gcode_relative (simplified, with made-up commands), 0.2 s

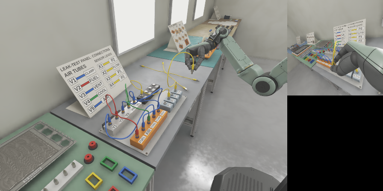R 568 46 1090, -23 79 -57, 96 28 0, 0, tips 20 42 148, 22 67 150, 8 54 76, -13 51 67. Base. Camera 373 808 1410, 45 -70 -55, -85 -53 -2

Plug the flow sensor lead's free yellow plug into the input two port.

G91 G1 X39.4 Y10.3 Z21.0 A0.0 B0.0 C0.0 S0.4
